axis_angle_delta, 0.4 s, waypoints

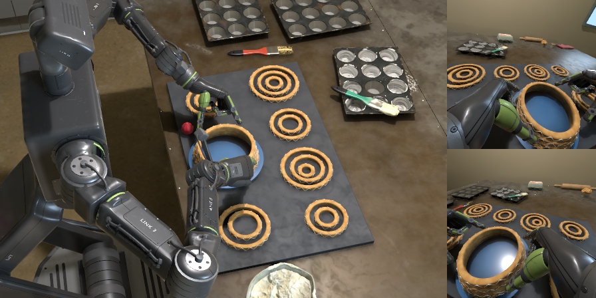R 412 -75 878, 0 58 -82, 100 1 1, 72, tips 14 -12 123, 15 105 124, 6 43 74, -10 40 66, -21 39 59. L 413 81 878, 1 -72 -69, -100 0 -1, 70, tips 15 12 123, 15 -103 125, 6 -43 74, -10 -42 64, -22 -40 59. Base. Camera 131 -1134 2288, 15 62 -77, 97 -23 0

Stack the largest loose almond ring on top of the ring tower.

right position: 0.1 0.0 0.3; thumb: 0.0 0.0 0.0; index: 0.0 0.0 0.0; middle: 0.0 0.0 0.0; ring: 0.0 0.0 0.0; little: 0.0 0.0 0.0
left position: 0.1 0.0 0.3; rotation: 0.99 0.14 -0.05 0.1; gripper: 7.1; thumb: 0.0 0.0 0.1; index: 0.0 -0.2 -0.1; middle: 0.0 0.0 0.0; ring: 0.0 0.1 0.1; little: 0.1 0.0 0.1
